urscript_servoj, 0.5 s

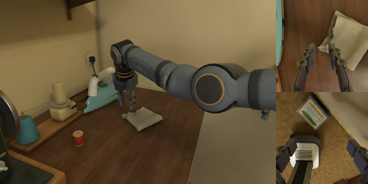R joints 25 0 90 0 -115 0, 532 -216 -21, 0 0 -100, 0 -100 0, 106. L joints 66 20 31 21 -83 -66, 718 389 64, 30 -14 -94, -73 -67 -14, 30. Torso joints 593. Camera 76 600 406, 85 -34 -40, -37 -93 1
servoj([0.4427, 0.0011, 1.5679, 0.0010, -2.0092, 0.0008]) # right
rq_move(0) # right
servoj([1.1496, 0.3519, 0.5339, 0.3731, -1.4481, -1.1567]) # left
rq_move(182) # left
set_torso([0.593])

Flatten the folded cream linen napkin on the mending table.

servoj([1.1091, 0.3338, 0.6369, 0.3703, -1.5021, -1.1119]) # left
